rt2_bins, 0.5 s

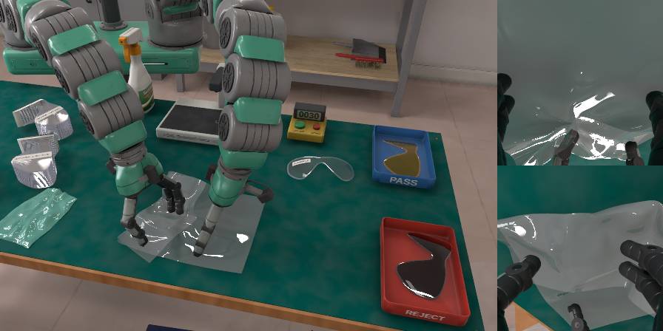R 756 242 19, 10 23 -97, -84 54 4, 78, tips 0 -48 146, 12 47 147, -12 47 147. L 752 347 17, -12 -28 -95, 95 -31 -3, 126, tips 0 75 146, 12 -74 146, -12 -74 146. Camera 1374 393 621, -80 3 -60, 3 100 1

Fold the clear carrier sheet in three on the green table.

0 119 133 127 126 126 133 0 128 109 127 128 157 122 128 145 128 128 128 128 128 128 128 0 128 128 128 128 128 128 128 128 128
